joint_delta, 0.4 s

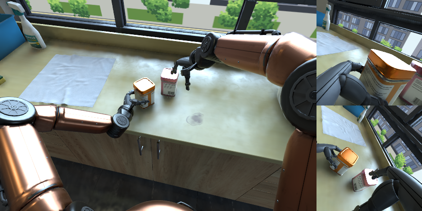R joints -23 40 -4 84 4 29 -26, 568 48 1044, -3 7 -100, 76 64 2, 81, tips 12 -10 103, 20 90 104, 5 89 105, -8 34 55. L joints 55 62 44 120 -11 -57 20, 580 215 899, 74 -58 -34, -62 -79 0, 68, tips 13 1 105, 20 -80 105, 5 -80 105, -8 -36 47. Torso joints 97. Camera 56 17 1483, 63 15 -76, 22 -97 0

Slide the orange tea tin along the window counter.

R482521496473494511511500t500500500i500500500m500500500r500500500 L500500501500500501500485t502476500i499512501m500511500r500500500
